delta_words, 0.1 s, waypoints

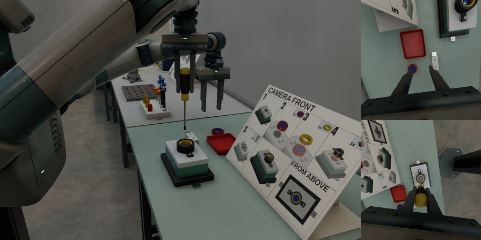R 13 228 826, 0 100 0, -100 0 4, 29. L 123 373 1060, 0 100 0, -95 0 -30, 56. Base. Camera 511, 0 37 93, 100 1 0

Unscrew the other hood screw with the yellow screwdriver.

R right 6 up 5 near 22 cw 50 close 9 L right 0 ccw 1 B500500500
